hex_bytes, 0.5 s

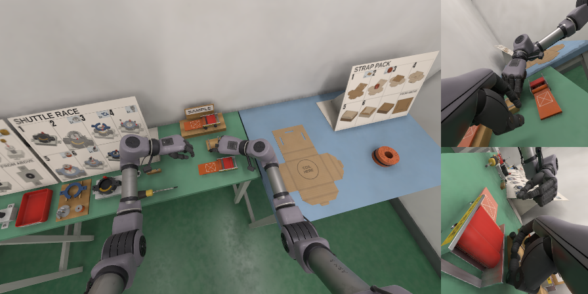R 1 728 365, -29 83 47, -95 -32 -2, 2, tips 15 33 108, 22 57 110, 5 44 68, -11 40 60, -27 38 55. L -134 668 301, 40 92 4, -85 39 -34, 4, tips 15 -33 125, 22 -60 125, 5 -43 74, -11 -40 66, -27 -38 60. Base. Head -11 63. Camera 741, 0 89 45, 100 0 0

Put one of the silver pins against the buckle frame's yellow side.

7E185B6B88257F580BFFF80080080080080080080080E7D57FF80D7E87FF8107E4800800800800800800F67800800800800800800800800800800800800800800800800800800800800
